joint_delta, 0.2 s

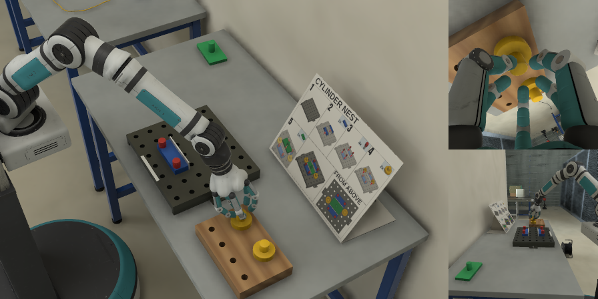R joints 55 41 84 0 34 24, 463 -586 104, 21 -31 -93, 14 -93 34, 37, tips 0 -27 146, 25 -8 146, 15 21 147, -15 21 147, -25 -8 147. Torso joints 673. Base. Camera -126 -1420 1372, 38 59 -71, 84 -54 0

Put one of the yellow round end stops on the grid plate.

R499512503500485501502t500499500i501500500m500501500r500501500l499500500 B500500500
